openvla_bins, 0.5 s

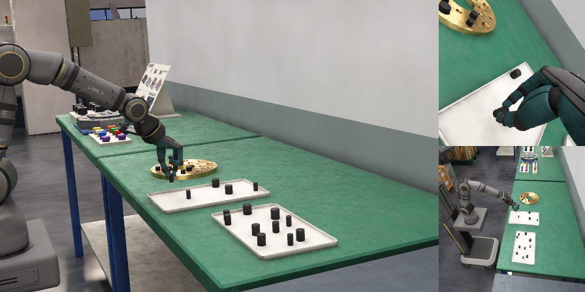R -127 70 1524, 5 98 20, 79 -16 59, 2, tips 12 27 105, 14 47 106, 5 36 57. Base. Camera 441, -5 -98 -20

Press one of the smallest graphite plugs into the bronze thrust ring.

128 104 212 127 108 124 0 129 128 128 128 128 128 128 128 127 128 128 128
